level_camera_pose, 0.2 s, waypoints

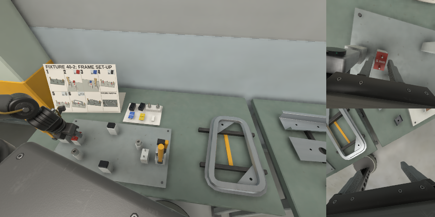R 533 318 23, 0 100 0, 93 0 -38, 110. L -448 634 355, 2 98 20, 99 0 -11, 40. Base. Head 22 50. Camera 719, 0 77 64, 100 0 0
R633579256500600500593500462110 L388659339502598520599500489040 B500500500 E500500

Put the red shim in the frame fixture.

E499500
